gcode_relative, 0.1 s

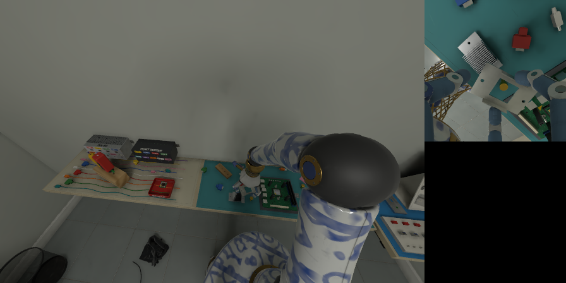R 380 174 99, 0 0 -100, 62 -78 0, 61, tips 0 -43 146, 32 18 148, -31 18 147. Base. Head 25 45. Camera 14 186 754, 64 30 -71, 42 -91 0

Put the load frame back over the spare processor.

G91 G1 X11.1 Y-20.0 Z4.7 A0.1 B-0.1 C7.7 S46.6
